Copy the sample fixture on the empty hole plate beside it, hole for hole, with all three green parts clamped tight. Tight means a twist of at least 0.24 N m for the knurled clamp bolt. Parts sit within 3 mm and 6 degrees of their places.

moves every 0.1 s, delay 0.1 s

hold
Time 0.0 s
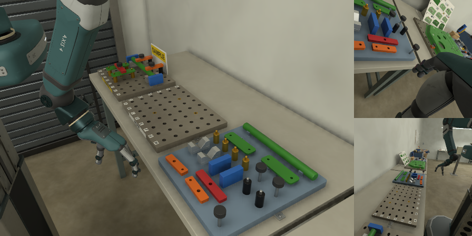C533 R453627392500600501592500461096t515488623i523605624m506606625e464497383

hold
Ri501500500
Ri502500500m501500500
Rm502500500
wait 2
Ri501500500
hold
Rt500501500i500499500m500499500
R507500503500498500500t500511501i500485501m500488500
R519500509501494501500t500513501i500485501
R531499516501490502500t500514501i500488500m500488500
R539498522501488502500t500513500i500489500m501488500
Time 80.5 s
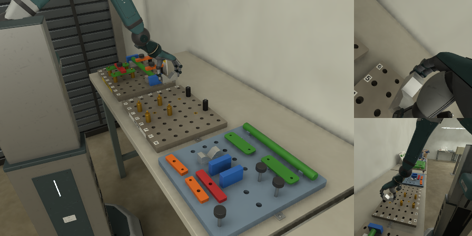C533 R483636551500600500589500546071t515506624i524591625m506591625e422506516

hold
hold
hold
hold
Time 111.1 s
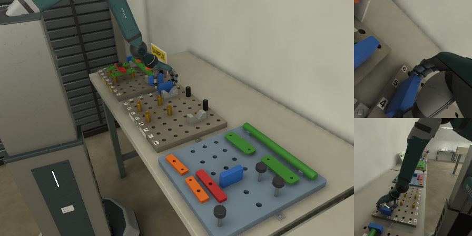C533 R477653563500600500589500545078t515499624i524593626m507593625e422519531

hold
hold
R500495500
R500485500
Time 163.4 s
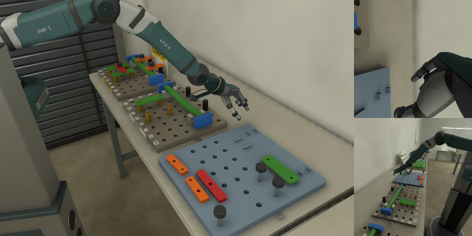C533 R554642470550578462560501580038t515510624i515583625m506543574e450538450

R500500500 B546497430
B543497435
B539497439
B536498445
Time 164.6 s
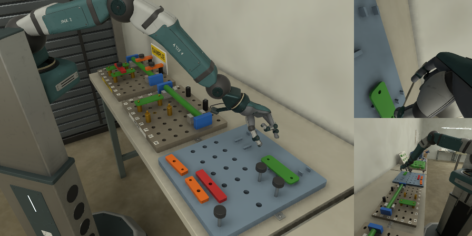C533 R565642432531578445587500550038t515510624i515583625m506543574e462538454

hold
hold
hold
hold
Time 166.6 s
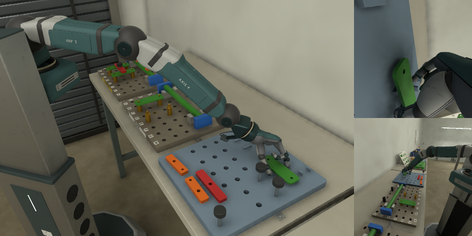C533 R571660417530575441589500546038t515510624i515583625m506543574e463564449

R500500500
R500500500
Rt500504500i500495500
hold
Rt500504500i500495500
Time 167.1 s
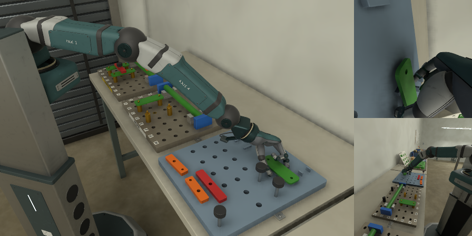C533 R572661418531575441589500546035t515512624i515580625m506543574e463565449

Rt500504500i500495500
Rt500504500i500495500
Rt500504500i500501500
Rt500504500i500502500
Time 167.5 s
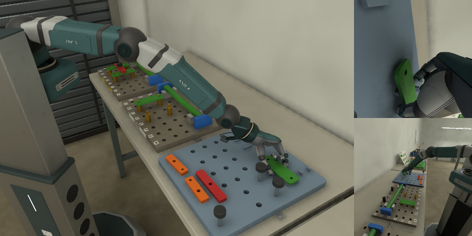C533 R572661418531575441589500546028t515517624i515575625m506543574e463565449

Rt500504500
R500499500t500504500
R500498500i500496500
R500495500t501509498i501489499m500500498
R500487500t501516496i502483497m500500497
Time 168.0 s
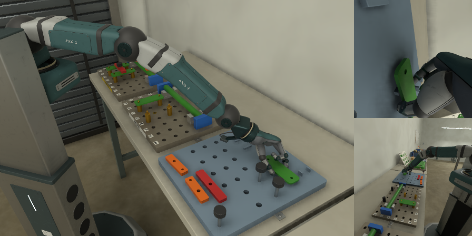C533 R571660417530575441589500546025t516520625i515577625m506543574e463564449

R500478501t501517496i502483497m500500497
R499467502t500519496i501481496m500500497
R497461505t500518496i501481496m500500497
R495465509500499500500m500500497
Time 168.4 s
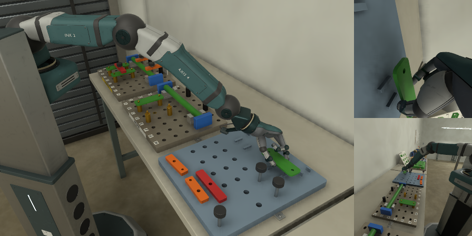C533 R571648419531575442588500547023t516522624i515575625m506543569e463551449

R491474514500498500500m500500497
R487485521500497500500
R485492525500497500500m500500497
R486499524500497501500
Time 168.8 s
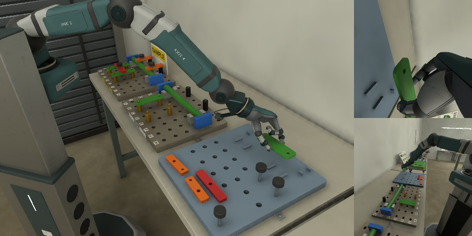C533 R567641425533575442587500549023t516522624i515575625m506543566e462541452

R489503519500498501500
R494503511m500501498
R498501504500499500500
hold
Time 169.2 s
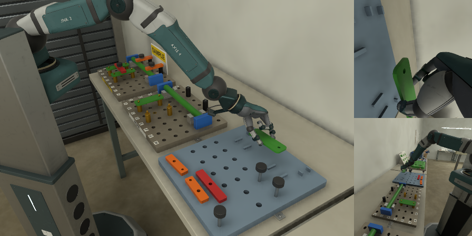C533 R564642432534575443586500552023t516522624i515575625m506544564e462536455

R500499500500500500500
B499500500
B497500504
R499499500 B493500509
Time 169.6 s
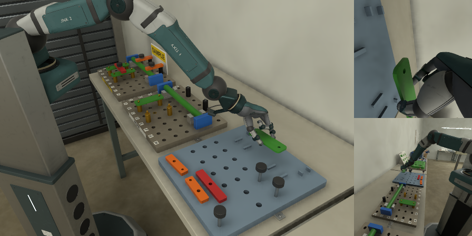C533 R564642432534575443585500552023t516522624i515575625m506544563e462537455

B487500515
B481500520
B476500524
R500499500 B471500529
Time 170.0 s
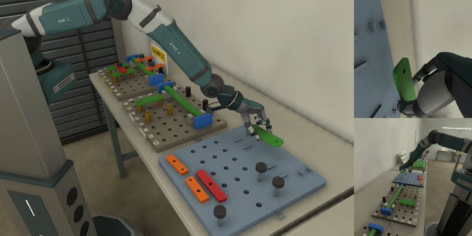C533 R563642441539575446581500559023t516522624i515575625m506544563e459536455

R500499502 B466500535
B461499541
Rt499518496m500501500 B457499548
B453499554
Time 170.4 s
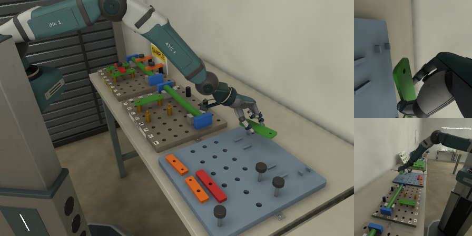C533 R560642450545575452573500568023t516522624i515575625m506545563e456536452

B450499560
R499499501 B446498566
B443498573
B440497577
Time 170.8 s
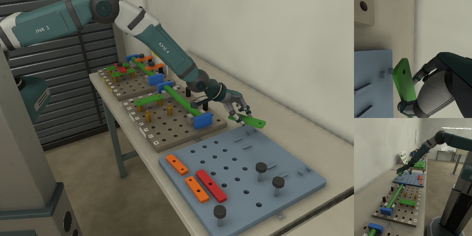C533 R551642466555575463557500582023t515522624i515575625m506545563e449536444

R500500500500500500500 B438497581
R500500501 B436496584
B435496587
B433495588
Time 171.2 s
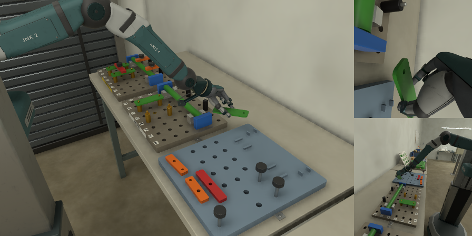C533 R539642479561575475538500592023t515522624i515575625m506545563e445536438

B433495589
B433495588
B434495587
B434495586
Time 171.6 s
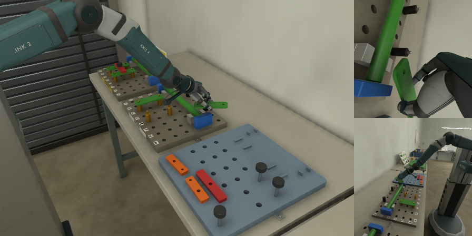C533 R522642492566575491513500599023t515522624i515575625m506545563e441536429

B436495584
B437495581
B440495578
B442496575
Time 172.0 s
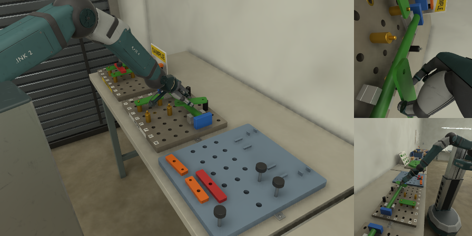C533 R503642500566575507489500599023t515522624i515575625m506545563e439536419

B446496570
B449496566
B453497561
R500499500 B457497554
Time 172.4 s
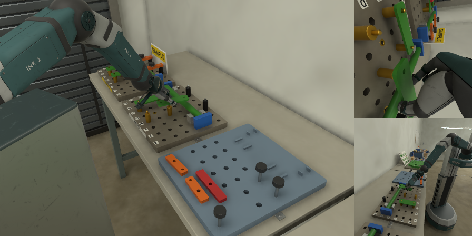C533 R485642503563575521468500595023t515522624i515575625m506545563e440536410

R501499500 B461498549
B466498543
B471498536
B476498530
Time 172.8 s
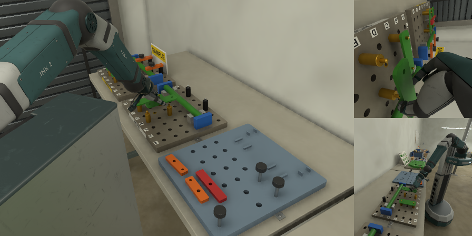C533 R474642503559575529455500589024t515522624i515575625m506545563e442536404

R500499500 B482499521
B488499514
R501499500 B493499509
hold
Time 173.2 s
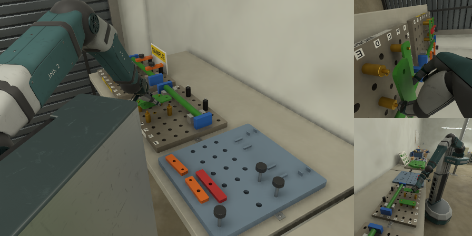C533 R470642502557575533450500587023t515522624i515575625m506545563e444536401

hold
hold
R503503502500502502500 B500500500
R506507503501504504500
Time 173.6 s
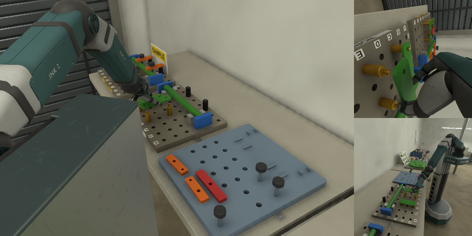C533 R470642502557575533450500587023t515522624i515575625m506545563e444536401

R505511503
R502511502501501501500
R500507500
R500502499
